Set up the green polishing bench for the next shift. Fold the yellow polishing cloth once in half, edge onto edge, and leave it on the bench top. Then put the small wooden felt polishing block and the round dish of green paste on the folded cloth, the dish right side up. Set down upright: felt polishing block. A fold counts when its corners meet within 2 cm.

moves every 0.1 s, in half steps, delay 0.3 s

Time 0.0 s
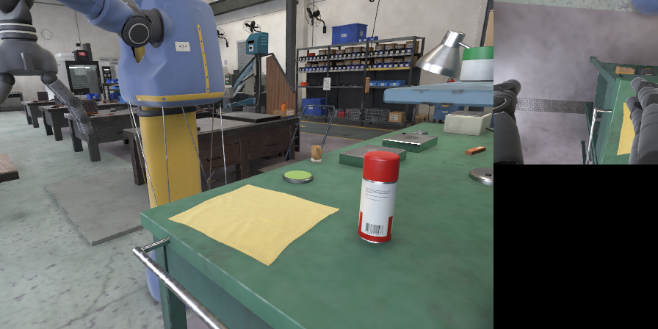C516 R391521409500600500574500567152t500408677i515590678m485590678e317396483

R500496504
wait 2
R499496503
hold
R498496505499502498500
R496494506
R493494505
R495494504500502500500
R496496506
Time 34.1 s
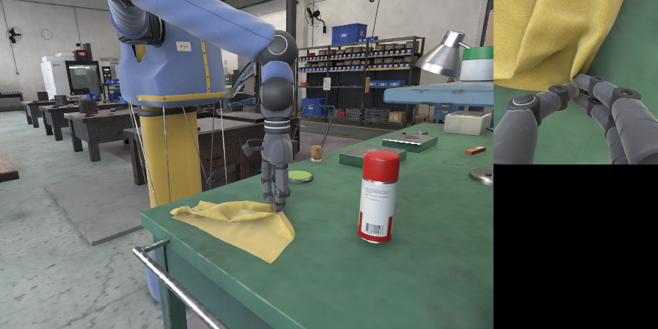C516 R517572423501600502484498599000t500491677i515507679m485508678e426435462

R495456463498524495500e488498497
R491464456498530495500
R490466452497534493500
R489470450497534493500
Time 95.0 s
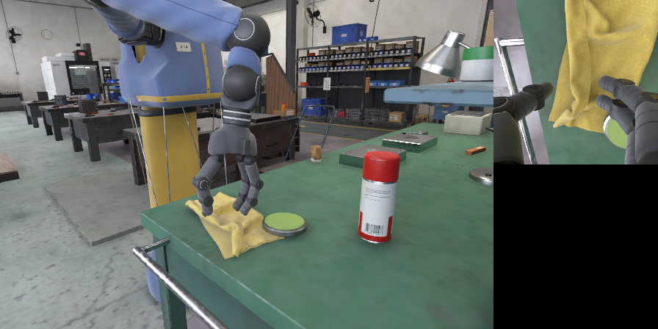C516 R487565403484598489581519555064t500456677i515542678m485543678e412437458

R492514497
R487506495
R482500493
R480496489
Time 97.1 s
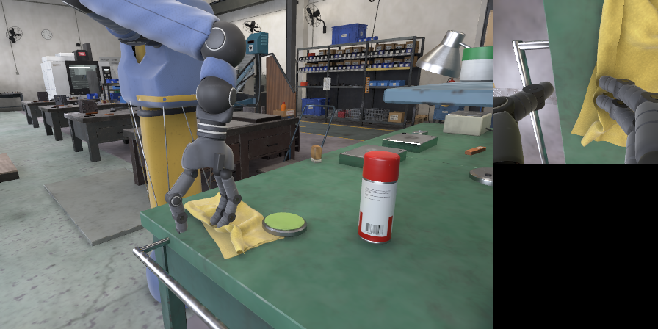C516 R473571394484598489581519555064t500456677i515542678m485543678e403440457

R489496496
hold
hold
hold
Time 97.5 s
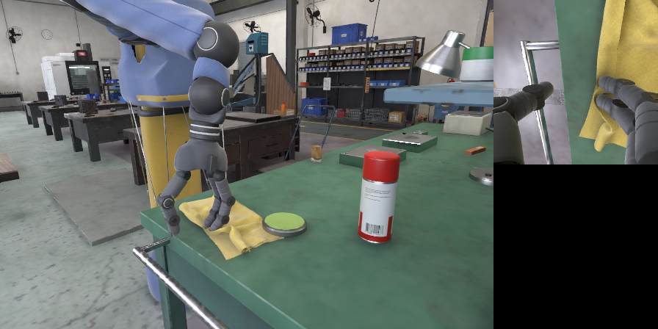C516 R470571392484598489581519555064t500456677i515542678m485543678e402440457

hold
hold
hold
hold
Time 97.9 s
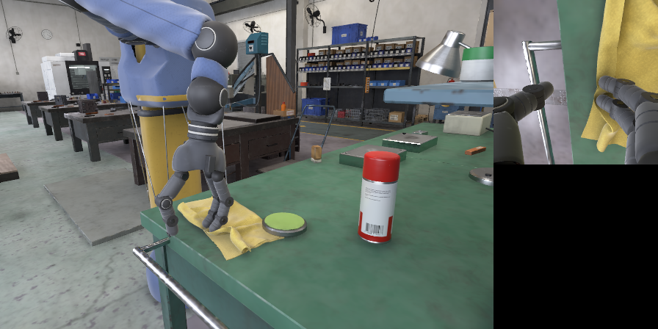C516 R470571392484598489581519555064t500456677i515542678m485543678e402440457

hold
R501496502504500505500
R502494499512500508500
R505494498518500512500
R503492497520500515500
R503492497517500514500
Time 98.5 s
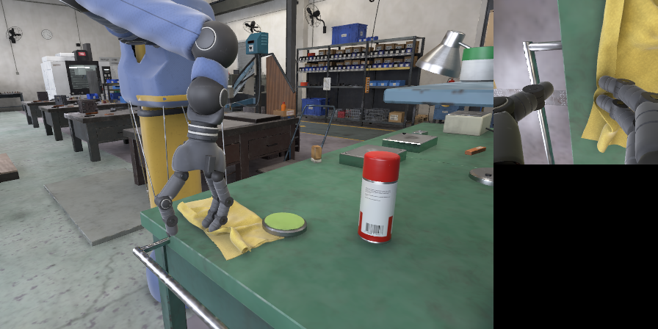C516 R470571392482598492581519556064t500456677i515542678m485543678e407440457

R496492495510500509500
R490494491
R482494488
R484496488
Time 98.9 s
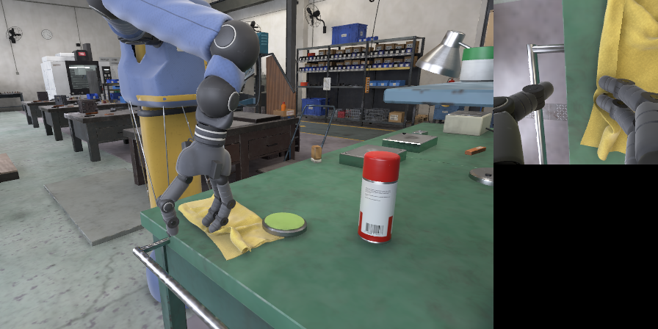C516 R470570391474596505579518558064t500456677i515542678m485543678e423445461

R486492489
R493474494
R496458500
R495450502
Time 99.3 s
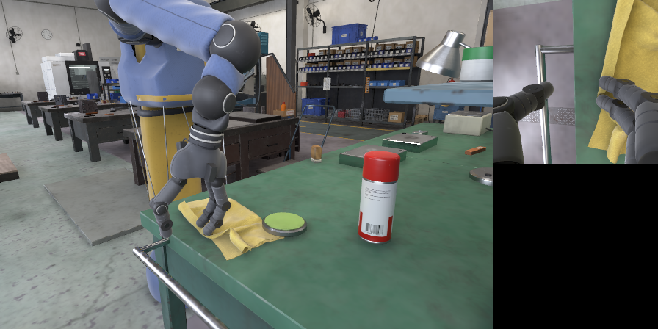C516 R467570387474596506579518559064t500456677i515542678m485543678e424446461

R492456501501502502500
R496472502
hold
hold
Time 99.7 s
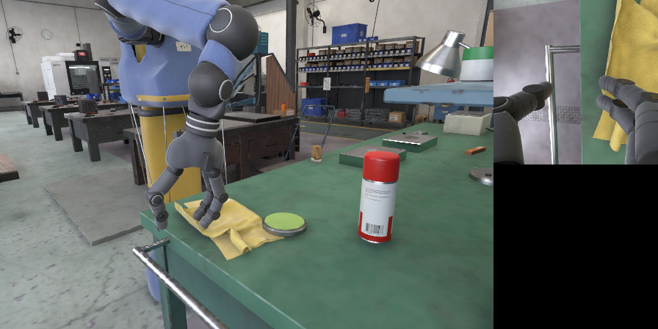C516 R466562386473596505579518558064t500456677i515542678m485543678e422441460

hold
R498494505
hold
R496494506
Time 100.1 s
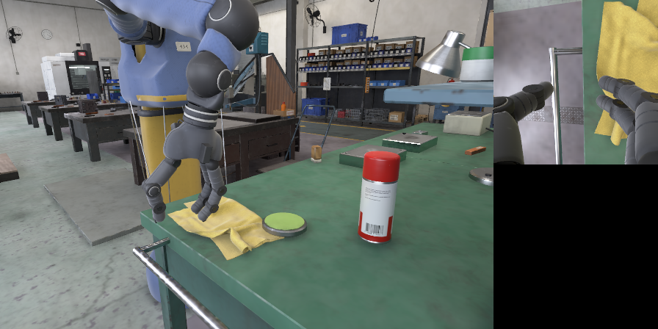C516 R466560386473596506579519558064t500456677i515542678m485543678e423441461

hold
R498496505
hold
hold
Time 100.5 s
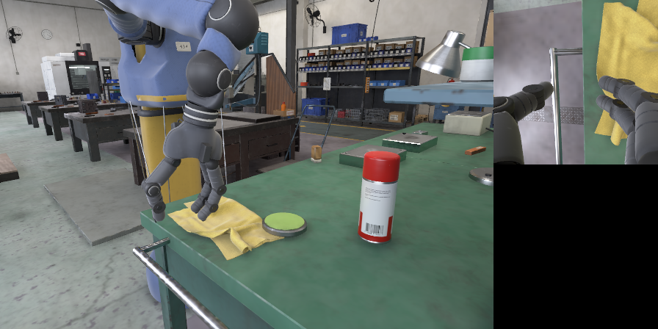C516 R466560386473596506579519558064t500456677i515542678m485543678e422441461

hold
R515490504e539502509
R535482504e564498518
R558476503498500496500e575510526
R572478499498502490500
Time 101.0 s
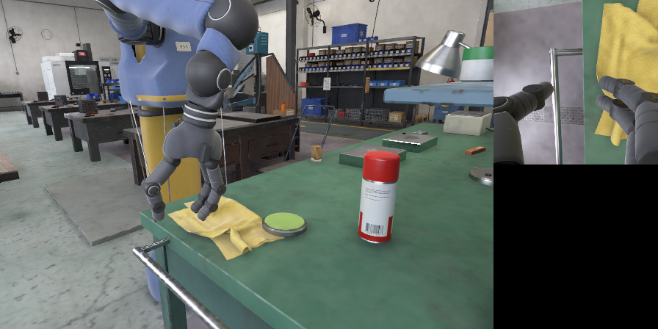C516 R467559386473596506579518558064t500456677i515542678m485543678e424439461

R567494499498504481500
R559504496497504473500
R553506492496506467500
R552508495496506467500
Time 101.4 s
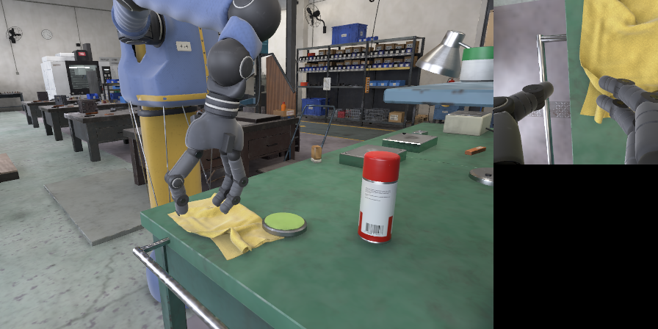C516 R481556385480598506581513557064t500456677i515542678m485543678e433439464

R543504499497504473500
R533500501497502479500
R518498501499502487500
hold
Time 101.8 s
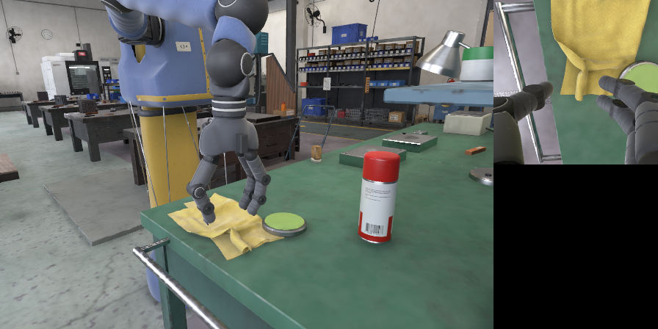C516 R492559383501600504584497554064t500456677i515542678m485543678e423440461

hold
hold
hold
hold
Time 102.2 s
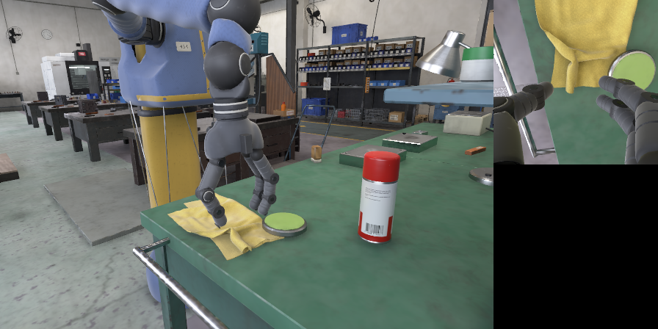C516 R495559383506600503585493553064t500456677i515542678m485543678e420441460

hold
R502498504
hold
hold
hold
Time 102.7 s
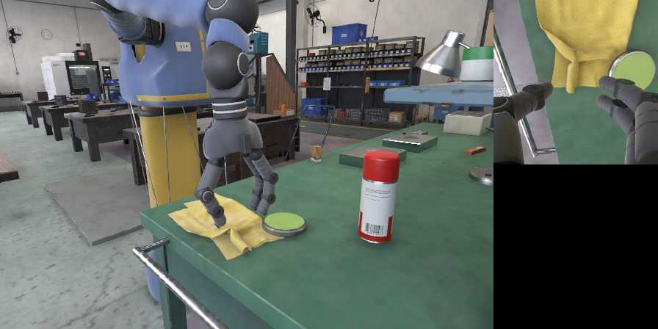C516 R495559382506600503585493553064t500456677i515542678m485543678e420441460

R488496523497498503500
R477496543495496504500
R466494563492492508500
R458496578492490512500e441476489
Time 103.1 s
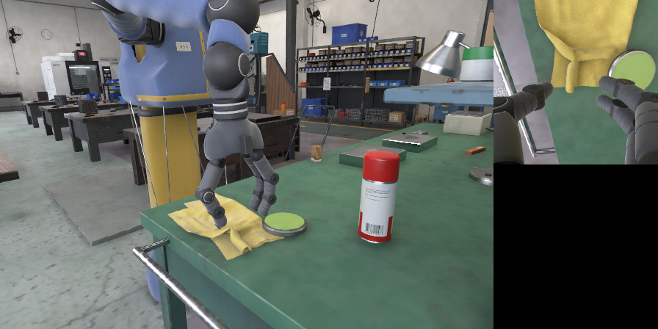C516 R495559383506600503585493553064t500456677i515542678m485543678e418440459

R457496587490490513500e447474493
R455498587490490513500
R455498587490490513500
R455498587493490514500
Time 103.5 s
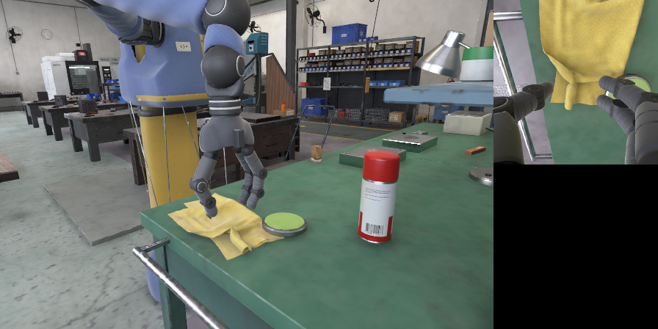C516 R488559396499600497581502558064t500456677i515542678m485543678e402434457

R455496585493490514500e478488499
R458498584493488514500e485486500
R463502575492490512500e494490501
R474508560494492511500e504502500
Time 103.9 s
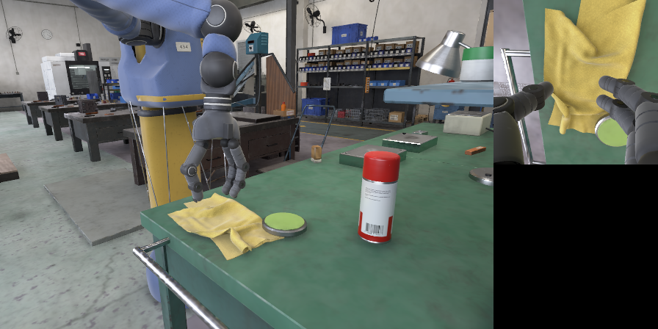C516 R478559415490599489576514563064t500456677i515542678m485543678e392430456

R486520539497496508500
R496532526
R502534514
R504532509
